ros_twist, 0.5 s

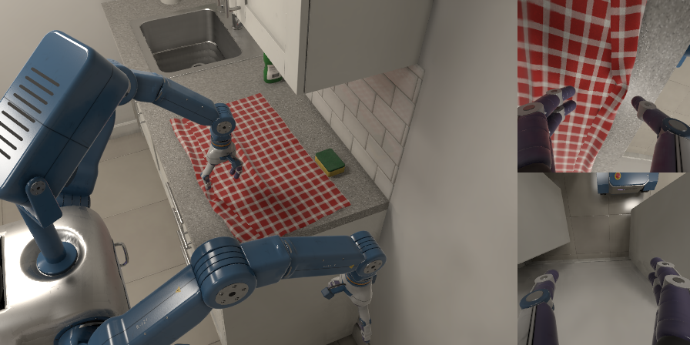R 659 -225 1014, 0 0 -100, 0 100 0, 126, tips 0 -75 146, 12 74 147, -12 74 147. L 522 328 988, -7 0 -100, -96 -26 6, 80, tips 0 49 146, 12 -48 147, -12 -48 147. Camera 253 -686 2095, 25 65 -72, 93 -38 -2

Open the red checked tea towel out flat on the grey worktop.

right_twist: {linear: {x: 0.000, y: 0.000, z: 0.000}, angular: {x: 0.00, y: 0.00, z: 0.00}}
right_gripper: {position: 0.126}
right_thumb: {thumb_x: 0.000, thumb_y: 0.000, thumb_z: 0.000}
right_index: {index_x: 0.000, index_y: 0.000, index_z: 0.000}
right_middle: {middle_x: 0.000, middle_y: 0.000, middle_z: 0.000}
left_twist: {linear: {x: 0.015, y: -0.058, z: -0.016}, angular: {x: 0.00, y: -0.04, z: -0.03}}
left_gripper: {position: 0.053}
left_thumb: {thumb_x: 0.000, thumb_y: -0.026, thumb_z: 0.000}
left_index: {index_x: 0.000, index_y: 0.034, index_z: 0.000}
left_middle: {middle_x: 0.000, middle_y: 0.032, middle_z: 0.000}
